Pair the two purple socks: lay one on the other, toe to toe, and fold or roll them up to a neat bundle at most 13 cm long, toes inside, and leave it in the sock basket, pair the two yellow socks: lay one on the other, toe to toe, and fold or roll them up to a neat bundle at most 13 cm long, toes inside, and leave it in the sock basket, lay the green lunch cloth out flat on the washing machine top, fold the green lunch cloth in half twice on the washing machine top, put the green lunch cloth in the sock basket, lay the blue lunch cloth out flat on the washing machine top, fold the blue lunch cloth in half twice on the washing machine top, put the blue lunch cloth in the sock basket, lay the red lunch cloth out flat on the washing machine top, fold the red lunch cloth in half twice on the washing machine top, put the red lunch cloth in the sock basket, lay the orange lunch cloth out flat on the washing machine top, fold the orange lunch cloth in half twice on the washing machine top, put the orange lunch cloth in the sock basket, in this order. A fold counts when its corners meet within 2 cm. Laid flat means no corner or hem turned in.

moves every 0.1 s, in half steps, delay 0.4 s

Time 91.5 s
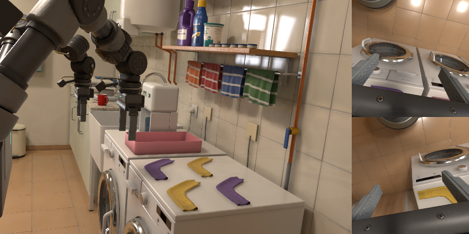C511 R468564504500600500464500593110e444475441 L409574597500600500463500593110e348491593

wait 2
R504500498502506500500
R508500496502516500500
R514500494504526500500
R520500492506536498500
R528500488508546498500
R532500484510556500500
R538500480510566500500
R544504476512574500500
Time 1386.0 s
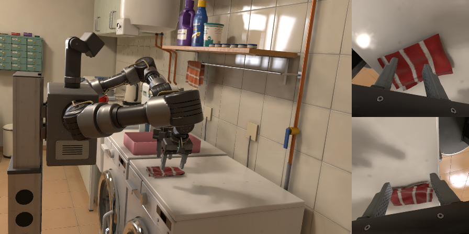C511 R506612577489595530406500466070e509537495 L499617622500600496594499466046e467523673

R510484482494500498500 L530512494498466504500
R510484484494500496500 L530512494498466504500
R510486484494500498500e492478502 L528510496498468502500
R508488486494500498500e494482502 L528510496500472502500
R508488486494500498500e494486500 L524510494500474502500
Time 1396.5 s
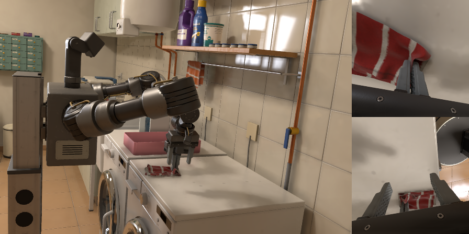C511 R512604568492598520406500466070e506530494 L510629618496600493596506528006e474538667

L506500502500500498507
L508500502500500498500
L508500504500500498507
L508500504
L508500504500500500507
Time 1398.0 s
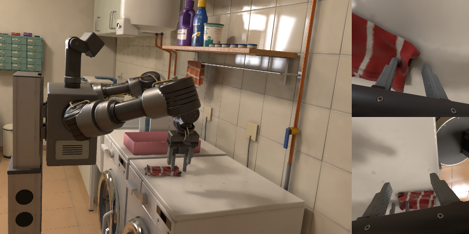C511 R512604568492598520406500466070e506530494 L514629619499600494596503528045e474539665

L496480498
L496486500500500502500
L498492500500500502500
hold
hold
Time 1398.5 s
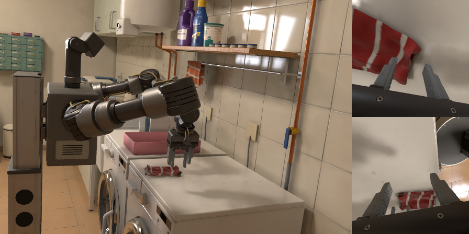C511 R512604568492598520406500466070e506530494 L513624619496600493596506528048e473535665

hold
R498502506498500498500 L496498504500502500500
R498506512496500498503 L494496508500504498500
R496510522496502498500 L490494516500508498500
R496514530496504498505 L486492522500514496500
R494518538494504498500 L482488528500518496500
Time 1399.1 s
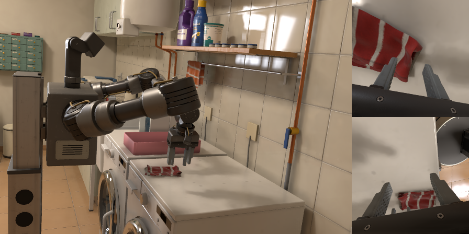C511 R512604568492598520406500466070e506530494 L513623619495600493596507528048e473535665

R494520544492504498500 L478484532500520494500
R494522548492504498500 L474484536500522494500e480472544
R492524550492506498503 L472484536500526494500
R492524548492506498500 L472484536500528496500
R492522546492504498500 L472484536500528496497
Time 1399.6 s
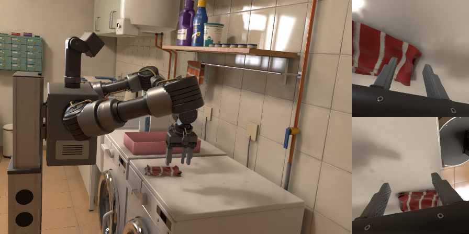C511 R511607575494599516405500468075e510529505 L510621623497600493598504517048e470531673

R494520542494504498500 L472486534500528496500
R494518540494504498500 L472488530500528496500
R494514534496504500500e504498552 L474492526500528496500
R494512532496504502503 L476494520502528496500
R494510530496504502500 L476498516502528498500
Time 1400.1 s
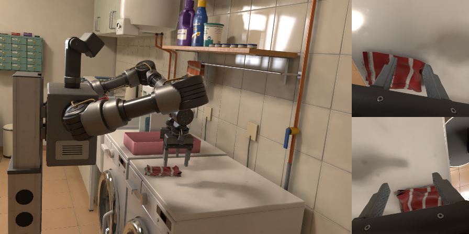C511 R509613586496600509404499472078e514529520 L504617632501600493600499497048e466526682

R492512530494504504500 L476500510502530498500
R492510530494504506500 L476500510502532500500
R492510530494504508500 L474500508502536500500
R494508528494504508500e496500538 L470500508502538500500e488484506
R494508524494504508500e494494536 L468498506502540500497
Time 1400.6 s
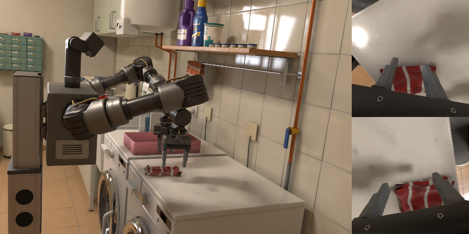C511 R508617596496600504403497476081e516530536 L497615638502600494595496469045e461522690

R494508520496504506500 L470498506504540500500
R494510518496502506500 L470500504504540500500
R496512512 L470500504504538500500
R498512508498500504500 L472500504504538500500
R498514504 L474500504504536500500
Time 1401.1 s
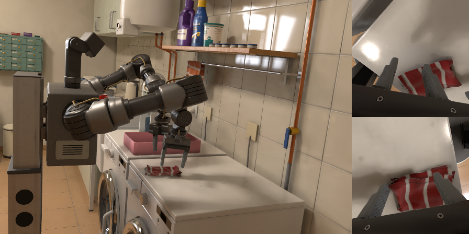C511 R506619603489599499403489480081e515531545 L490615640501600495580496440043e459519692

R498514500 L476500502504532500500
R498516498 L478500502502526500500
R496516498 L484498500502522500500
R496516498 L488500500502516500500
R496514500500500498500 L492500500502510500500
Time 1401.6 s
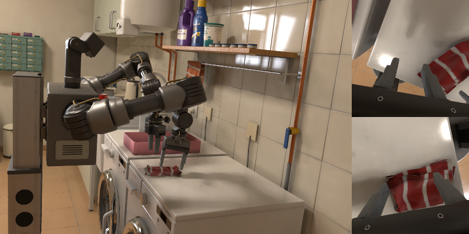C511 R505623605486599497403486481081e516533549 L483615641500600498556499417042e457516692

R498510500 L496500500500506500500
R498504500
hold
hold
R498502498502500498500
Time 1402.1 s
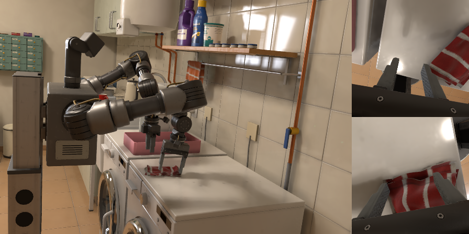C511 R505626605486599497403486481081e516536549 L479615642500600500543500410042e457515691

R496508498502500496500
R496510498
R496508500
R496506500
R496506500
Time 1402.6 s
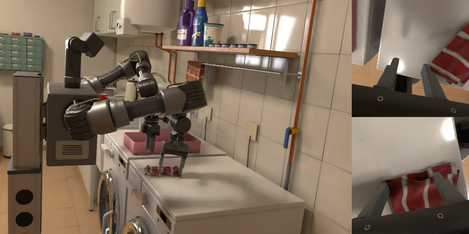C511 R504627605488599498403487481081e517536549 L479615642500600500542500409042e457515692

R498506498500500498500
R498506498500500498497
R498506498500500496508
R498508500502500492500
R498508500502500490500
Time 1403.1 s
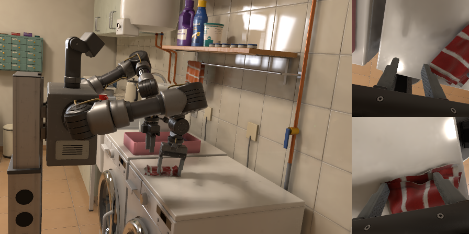C511 R503629605489599498403488480081e517537549 L479615642500600500542500409042e457515692

R498508500502500488500
R498508500502500490500
R500506500502500492500
hold
R500504500500500498503
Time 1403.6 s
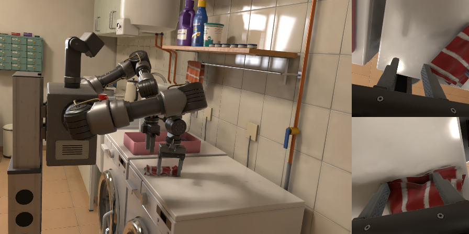C511 R503630605496600500402496481079e517537550 L479615641500600500542500409042e457515692

hold
R498506498500500500506
R496506498
R496506498500500500503
R496506498
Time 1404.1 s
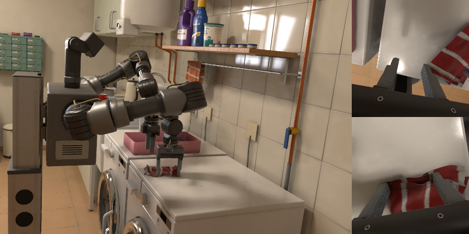C511 R503630605501600501402501481079e517537550 L479615641500600500542500409042e457515692

R494504498498500500503
R494504498
R494504498500500498503
hold
R496504498
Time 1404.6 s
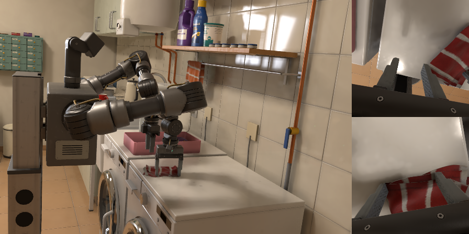C511 R503630604501600501402501481090e517537550 L479615641500600500542500409042e457515692

hold
R498506500
R498506500
R498504500498498500503
hold
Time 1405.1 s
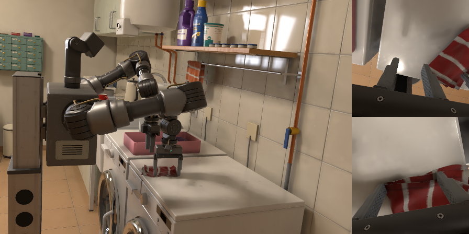C511 R501630604501600501402501481092e517537550 L479615641500600500542500409042e457515692

R500504500500500498500
hold
hold
hold
hold
hold
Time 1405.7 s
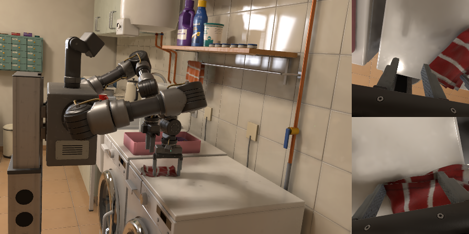C511 R501630604500600501402501481095e517537550 L479615642500600500542500409042e457515692

R500500498
R500496498
R500492498
R502488498
R502486498500500500492
R502486496500496500494e496484494
R504486496502490500489e496482488
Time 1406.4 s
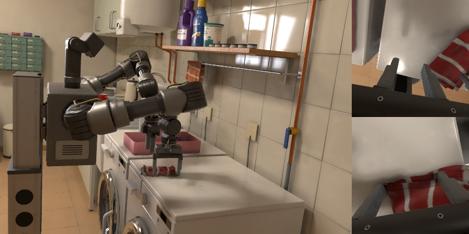C511 R501630604501600501402501481095e517536550 L479615641500600500542500409042e457515692

R506484494504482500500
R508482492506476502492
R510478490508472502500
R512480490510468502487
R512482490510464502500
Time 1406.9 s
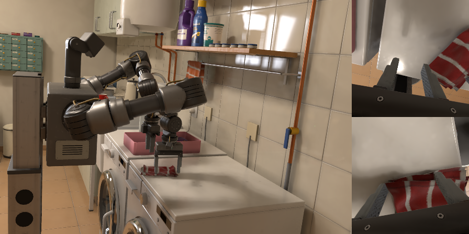C511 R502626603501600502403501474087e516533547 L479615642500600500542500409042e457515692

R510484490510462502494
R510488492510464502500
R510492494510466502497
R510496496510470500500
R508500498510470498497
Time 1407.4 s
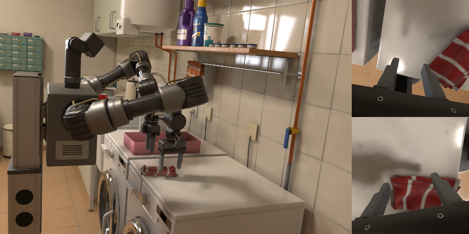C511 R505621600497599510415503448070e516531537 L479615641500600500542500409042e457515692

R508502498510470498500
R508502498512468498500e500504474
R510502498512468496500
R510502500514466494495
R510502500516466494500
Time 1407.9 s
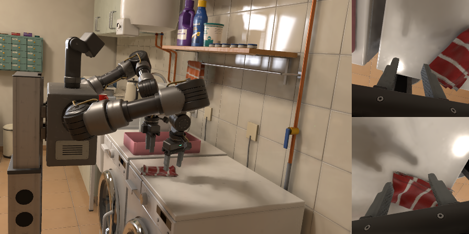C511 R507620599494598517433509426064e517533529 L479615641500600500542500409042e457515692

R510502500516466494497
R512504500516466494500
R510504502516466492497
R510502502516468492500
R510502502516468492500
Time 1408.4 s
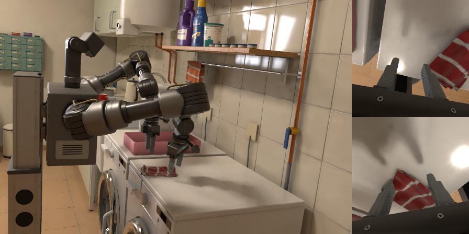C511 R510621599491596527458521412056e517536521 L479615641500600500542500409042e457515692

R510502502516468492500
R508504500516470492495
R506504500516472494500
R506502500514476494497
R506502502512478494500
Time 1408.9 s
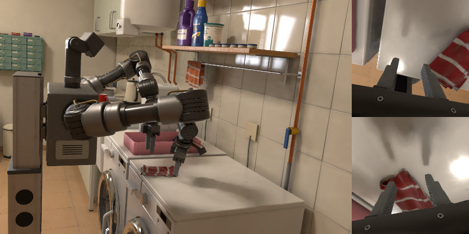C511 R512622600488592537487536408053e517540514 L479615641500600500542500409042e457515692

R506502502510480494497e498504488
R504502502510482496500
R504500500508486496500
R502500500506492498500
R502500500502494498500
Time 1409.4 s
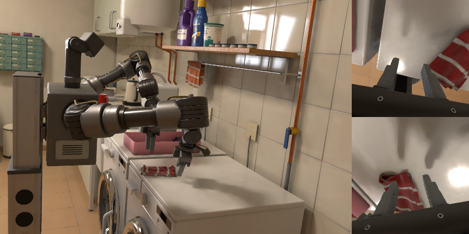C511 R514622600485588544507545411042e516544510 L479615641500600500542500409042e457515692

hold
R500500502500500500497
hold
hold
hold
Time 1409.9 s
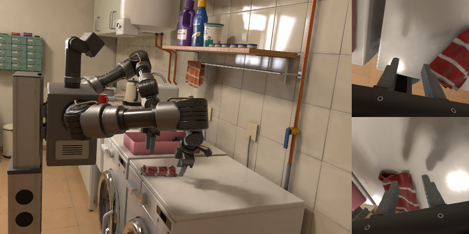C511 R515623600483587547517549415042e516545508 L479615641500600500542500409042e457515692

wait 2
R500500496 L500500500500502500497
R500498494500502500497 L500500498500506500500
R500496490500504502500 L500500496500510502500
R502494486498506504500 L498500492500516502500
R502494480496508504500 L498500490500520500500
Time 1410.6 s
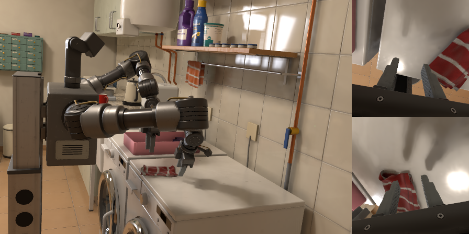C511 R515623600483587547516550415039e516545508 L479615642500600500542500409042e457515692

R502492478496508504500 L500500488500524500500e500490490
R502492476498510506500 L500498488498528500500
R504490472496512506500 L500498486498532502500
R504490470496514506497 L500500484498534502500
R504488470496514508496 L500500484500536502497
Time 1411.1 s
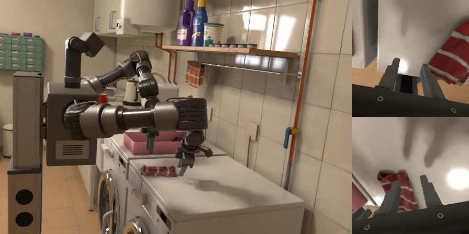C511 R515621596483587546510548413036e515544504 L479615640500600500528500404039e457515690

R502490470496516508500 L500500484500536500500
R502490468494516508500 L500500482498536500500
R502492468494516508500 L500500482498536502500
R502490472496516508500 L498500484498536502500
R502492474496516508500 L500500484498534500500
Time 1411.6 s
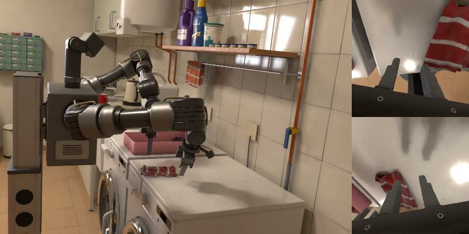C511 R516619589483587546496546411032e512544498 L479615636498600499499499400036e458514686

R500492474494516508497e488488480 L500500482498532500500
R498494476494516508500 L500500480500530500500
R498492476494518508500 L498500480500530500500e504492476
R496494476494522510500 L500502478498532500500e504492476
R494494474494524512500 L500504476498534500500
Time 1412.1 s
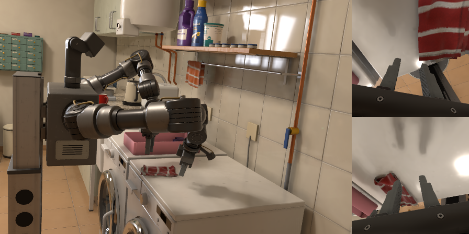C511 R517617581484588545480541411029e509542492 L479615631497600498468498405036e460514683

R492494474494528512500 L500504474498536500500
R494492474494530514497 L500504472498536500500
R492492472492530514500 L500506470498536500500
R492494472492530514500 L500508470498538500500
R490494474492532514500 L500508470498538500500
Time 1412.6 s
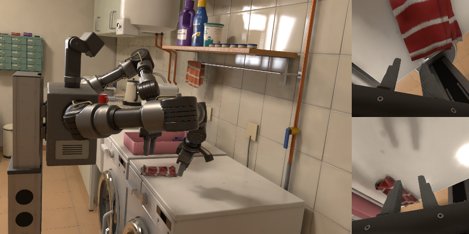C511 R515615576484589543462535414029e507542488 L479616626496600499445497416036e461513678

R490494474492532516500 L500508470498536500500
R490494474492532516500 L498508470498536500500
R490494476494532514497 L498508470498536500500
R490494476494530512500 L500508472498532500500
R490494478494528512500 L500508474498530498500
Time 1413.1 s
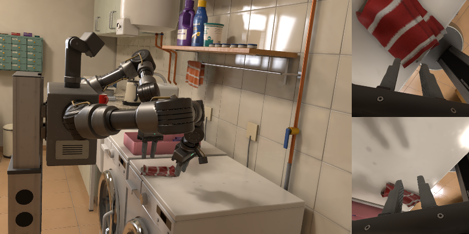C511 R513614569485590542436524427026e503542482 L479617619495600498421495439036e463514671

R492496480494526512500 L500506476498526498500
R492496484494522510500 L498506478498524500500
R492496488494518508500 L500504482498520500500
R494498490496516508497 L500504486498516500500
R496498492498512506500e492494494 L500504490500512500500
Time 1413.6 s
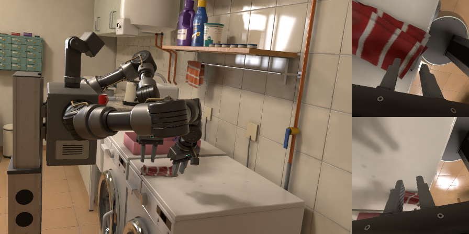C511 R511612562486590541416510447023e499543476 L479620611496600498406495466036e464515662

R498498494498508504500 L498502494500508500500e498496488
L500500498
hold
hold
hold
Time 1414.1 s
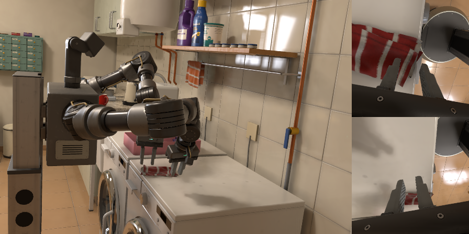C511 R510612559485590540409504458020e497542474 L479621607495600498402495479036e465516658

hold
hold
hold
L498506500500502502500
L498512500500506504500
L496520500500508504500
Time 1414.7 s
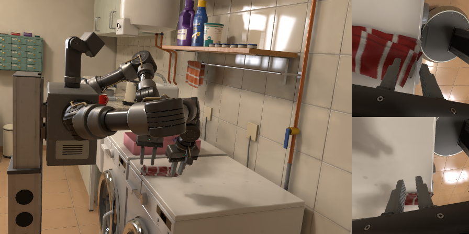C511 R510611559485591540409504459020e497542474 L479621607495600498402495479036e465515658

L496524500500510506497
L496524500500510506497
L498522500500508504500
L498516500500504502500
L498512500
L500508500500500502500
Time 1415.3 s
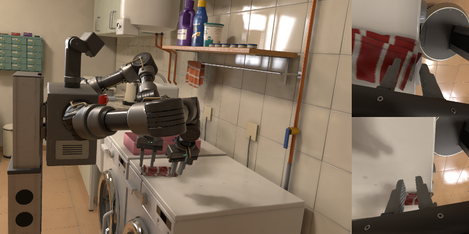C511 R510611559485591540409504458020e497542474 L478625607491600499402491485033e467519657

L500508500
L500506500
L500504500
L500502500
hold
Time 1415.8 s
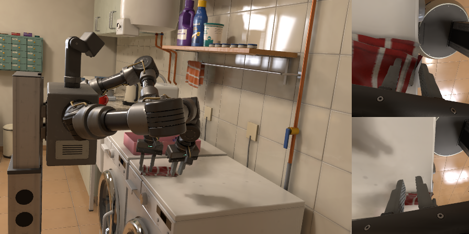C511 R510611559485591540409504458020e497542474 L478628607489599499401489488033e468522656

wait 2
L500500500498500504500
L500498500498500508500
L500498502498500510500
L500498502500500512496
L502498500500500510500
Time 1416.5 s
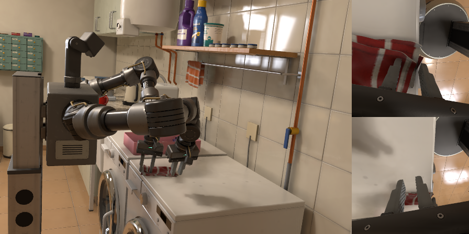C511 R510611559485591540409504458020e497542474 L478629607489599499401489488033e468522657

L504498500500500508492
L504500500
L504500502498500504495
L506500502498500504500
L506500502500500504496
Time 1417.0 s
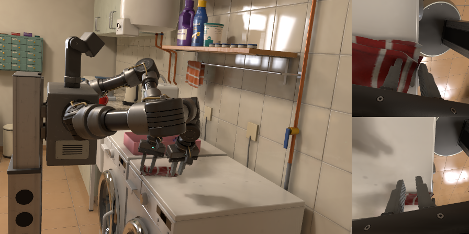C511 R510611559485591540409504458020e497542474 L479629607480598498403480488025e469524657

L504500500
L504500500500500502500
hold
hold
hold
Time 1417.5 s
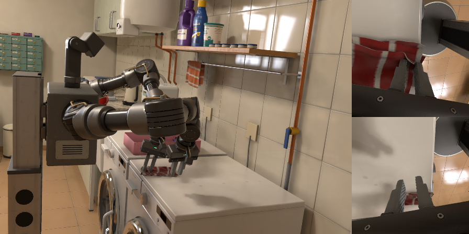C511 R510611560485591540409504458020e497542474 L480629608477597497404476488016e470525657

hold
L500500500500500498495
L502502500500500496492
L504502500500500496500
L506502502500500494497
L508502502502500494500
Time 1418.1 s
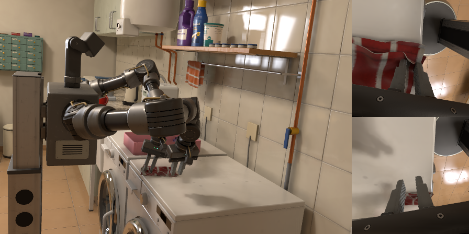C511 R510611559485591540409504458020e497542474 L480629608476597497404476488016e470525657

L506504500502500494500
L506506500
L504508500500500496500
L504508500500500496490
hold
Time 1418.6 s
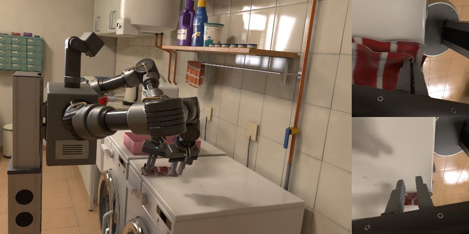C511 R509611560485591540409504458020e497542474 L482629608480598498403480488003e469524656

R500500500
hold
hold
L500502502500498500500
R500500502500500500503 L500500502500494500500
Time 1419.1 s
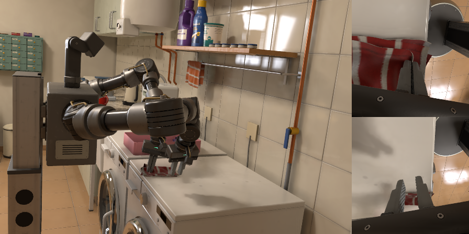C511 R509611560485591540409504458020e497542474 L482629608483598498402483488002e469524656

L500496504502488498500
R500500504 L500490506502484498500
R498500504500502500500 L500484508502480496500
R498502504 L500480508500476496500
R496502504500502502500 L498480508500474496500
R498502506500502502503 L498482508500476498500
R498500508 L500484508502476498500
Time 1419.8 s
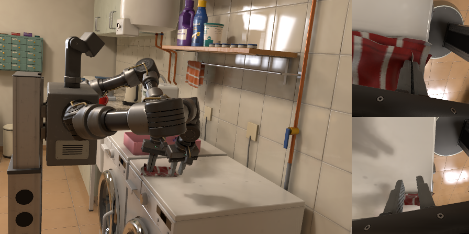C511 R510612560485591540409504459023e497542474 L482627609484599497404484479002e469523659

R498500508500502500500 L500484512502474498500
R496502508 L500482514504472498500e490484516
R496502508500502500500 L498482516504470498500e488482514
R496502508500502502500 L498480518504470498500
R496502508498502502504 L500480520504468498500
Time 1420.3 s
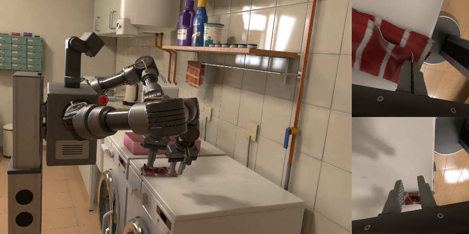C511 R509612561485590540408503460026e498542475 L482623611488599495410487459002e467521665

R496502508 L500480520506466498500
R496502508500502500505 L500482522506464498500
R496504510500504500500 L498482522506464498500
R494504512 L498482522506466500500
R492504516500502502500 L498484524504466500500
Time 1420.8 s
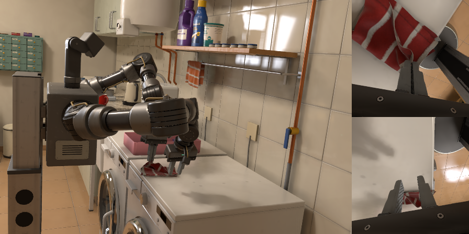C511 R508612563485590540408502462026e499542477 L482618614491599495422490438002e465518668

R492504518500502502504 L498488524504466498500
R490504522498504502500 L498492522504466498500
R486506524 L498492520504468498500
R484508524498502500500 L498494518502468498500
R484508526498502500503 L496496520502466498500
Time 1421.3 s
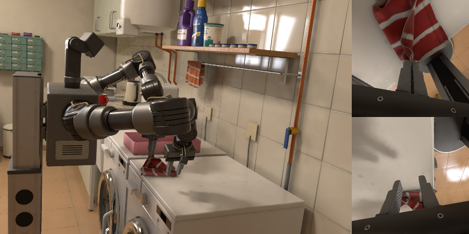C511 R507614566485590540407501464035e501542479 L482614621493600497447494415002e462515674

R484506530498504500500 L496498522502466498500
R484506532498504500500 L496498522502464498500
R482508530498504502500 L496498524502464500500e492496520
R482508530498504502503 L494498524502462500500
R482508530 L494498524502462498500
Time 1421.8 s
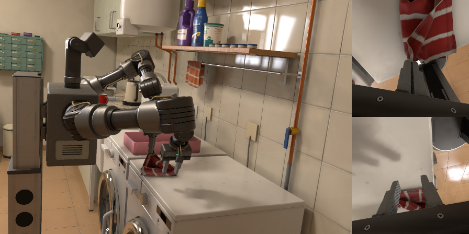C511 R503615572486591539406500466038e505541486 L481612626496600498474497404002e461515679

R482508530498504500500e516490534 L494498522502462498500
R482508528 L496498522502464498500
R482508528498504500504 L496498522502466500500
R484508526 L496500522502466500500
R486506524498502500500 L494500520502468498500
